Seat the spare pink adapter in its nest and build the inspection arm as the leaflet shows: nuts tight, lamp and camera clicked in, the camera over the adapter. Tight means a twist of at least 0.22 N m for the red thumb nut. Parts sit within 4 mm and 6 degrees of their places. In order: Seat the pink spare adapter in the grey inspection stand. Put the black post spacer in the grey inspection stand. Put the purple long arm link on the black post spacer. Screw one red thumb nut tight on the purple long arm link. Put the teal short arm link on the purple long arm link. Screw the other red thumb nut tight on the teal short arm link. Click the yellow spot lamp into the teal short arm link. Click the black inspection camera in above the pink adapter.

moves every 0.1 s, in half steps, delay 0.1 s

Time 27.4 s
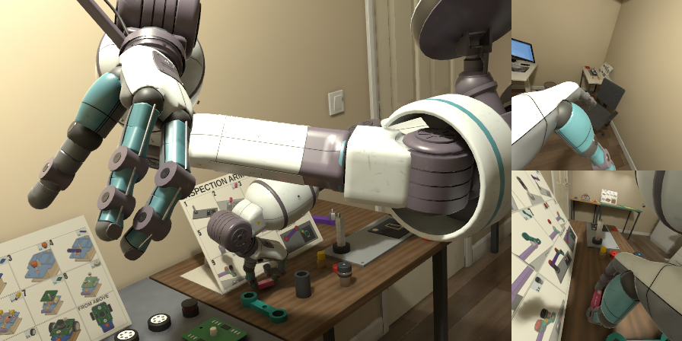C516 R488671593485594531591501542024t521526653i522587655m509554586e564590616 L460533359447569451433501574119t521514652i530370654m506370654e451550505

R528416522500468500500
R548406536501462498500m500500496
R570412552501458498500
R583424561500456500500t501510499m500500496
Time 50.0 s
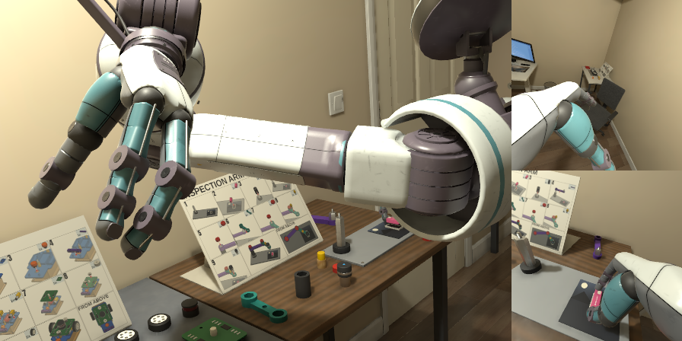C516 R591669671476594475429501571024t521526653i522587655m509556579e722570632 L460533359447569451433501574119t521514652i530370654m506370654e451550505

Rt500504499i500496499m500500502
Rm500499504
R500500500m500499504
Rm500499503
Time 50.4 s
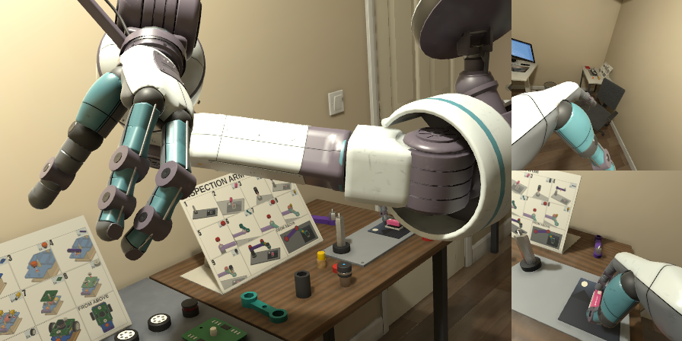C516 R591669671476594476429500570025t521526653i522587655m509555582e722570632 L460533359447569451433501574119t521514652i530370654m506370654e451550505

hold
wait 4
R502500501
hold
hold
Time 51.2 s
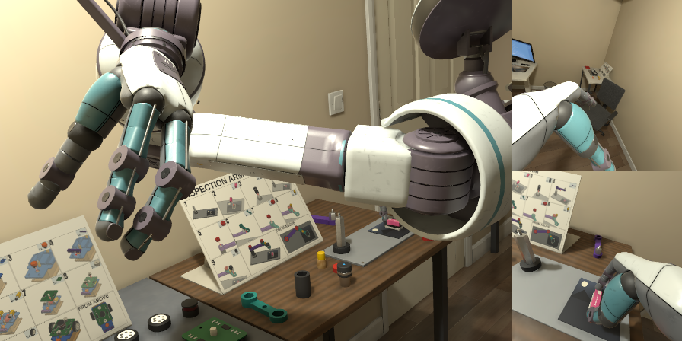C516 R591669671476594476429500570024t521526653i522587655m509554583e722570631 L460533359447569451433501574119t521514652i530370654m506370654e451550505

hold
R498500499502500494500m500500501
R496500499504502489500
R496500500507502483500
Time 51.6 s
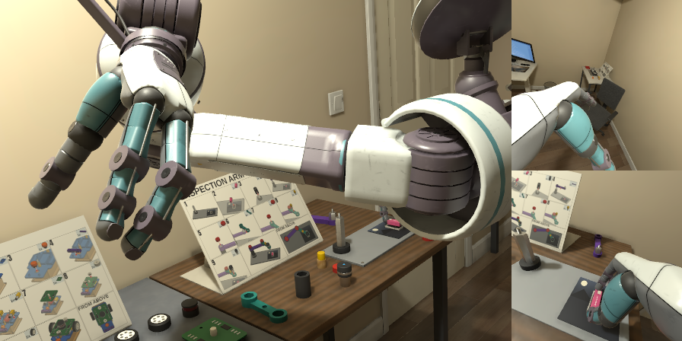C516 R591669671479595477429501571024t521526653i522587655m509554584e721570632 L460533359447569451433501574119t521514652i530370654m506370654e451550505

R496502499507502481500
R496500499507500483500i501495499
R498502499505500487500i501496499
R500504500
